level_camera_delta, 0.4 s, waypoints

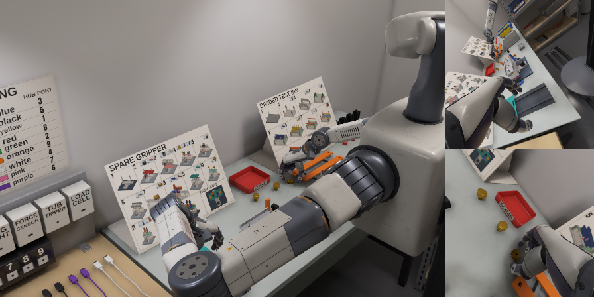R 264 1040 1582, 0 100 0, -93 0 38, 25, tips 15 19 124, 15 75 125, 6 43 74, -10 40 66, -21 39 59. L -44 890 984, 0 100 0, -65 0 -76, 67, tips 15 -6 125, 24 -88 126, 6 -88 125, -10 -40 66, -21 -39 59. Base. Camera 1059, 0 50 87, 100 0 0

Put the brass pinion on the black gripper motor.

R500504500500501500496t500505500i500495500m500500499r500500500l500500500 L500500501500500500501t500500500i500499500r500500500l500500500
